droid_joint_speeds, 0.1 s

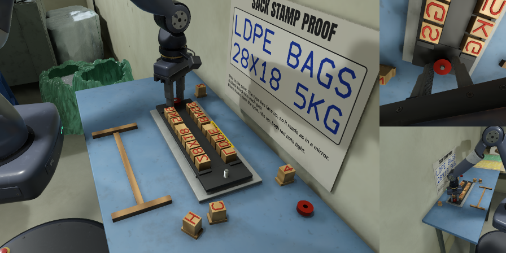R joints -19 42 93 0 46 64, 474 145 47, 0 0 -100, -70 -71 0, 36. Torso joints 480. Camera 387 -552 460, 15 80 -59, 98 -18 -1

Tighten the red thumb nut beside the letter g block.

[-0.01, 0.00, 0.00, -0.03, -0.01, -1.56, 0.68, 0.000]
